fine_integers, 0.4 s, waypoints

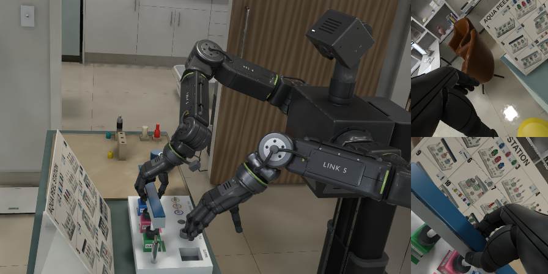R 527 -2 163, -1 -8 -100, 100 1 -1, 22, tips 12 20 104, 20 55 105, 6 55 106, -8 36 47, -18 36 43. L 453 344 289, 0 0 -100, -100 0 0, 81, tips 13 10 103, 18 -89 104, 3 -90 105, -11 -90 102, -24 -88 86. Base. Camera 709 1143 836, -24 -89 -39, -97 21 11
52668,-245,16271,21755,21886,-1016,2204,1234,2032,10433,1986,5486,10519,577,5505,10557,-830,3569,4732,-1845,3550,4287,45344,34430,28933,22202,-22189,-6,8060,1263,1032,10331,1775,-8901,10426,334,-8951,10525,-1056,-9013,10209,-2365,-8788,8574,0,0,0

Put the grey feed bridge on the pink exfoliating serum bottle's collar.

52668,-245,15671,21618,21434,-1508,747,1599,5019,9235,1783,4170,10041,458,3916,9769,-837,3584,4722,-1794,3469,4335,45341,34392,28947,22213,-22199,-4,8060,1263,1032,10331,1775,-8901,10426,334,-8951,10526,-1056,-9013,10209,-2365,-8788,8574,-1,9,6
